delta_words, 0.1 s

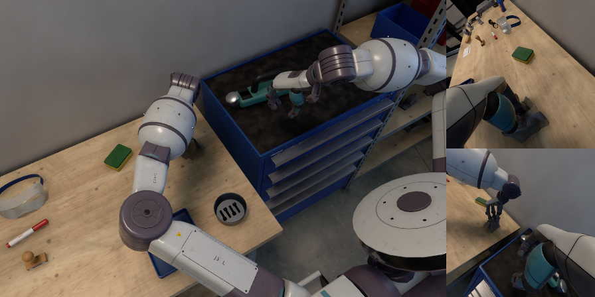R 166 782 701, 0 100 0, -76 0 66, 41, tips 21 28 153, 30 88 154, 6 89 154. L -177 960 733, 28 94 21, 75 -35 56, 0, tips 21 -46 154, 31 -63 155, 6 -60 153. Camera 1032, -3 82 57, 100 3 0

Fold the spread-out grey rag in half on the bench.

R right 0 open 1t500499500m500500501 L right 16 up 13 away 10 tipaway 5 tipright 7t504463483i497525488m501507496
